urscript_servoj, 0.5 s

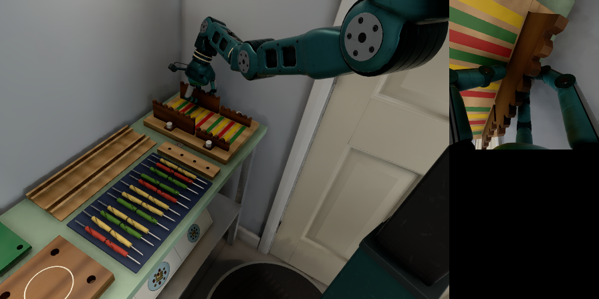R joints 11 52 38 24 -96 62, 645 -93 55, 18 -23 -96, 25 -93 27, 28, tips 0 -35 140, 15 9 155, -13 7 153. Torso joints 654. Base. Camera -108 453 653, 54 -50 -67, -60 -79 10
servoj([0.1915, 0.9149, 0.6616, 0.4211, -1.6832, 1.0838])
rq_move(206)
set_thumb([0.000, -0.035, 0.140])
set_index([0.015, 0.009, 0.155])
set_middle([-0.013, 0.007, 0.153])
set_torso([0.654])
set_base([0.000, 0.000, 0.0000])

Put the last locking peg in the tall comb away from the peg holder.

servoj([0.1897, 0.9086, 0.6491, 0.4238, -1.6713, 1.0789])
rq_move(249)
set_index([0.003, 0.002, 0.150])
set_middle([-0.002, 0.001, 0.148])
set_base([0.000, 0.000, 0.0006])
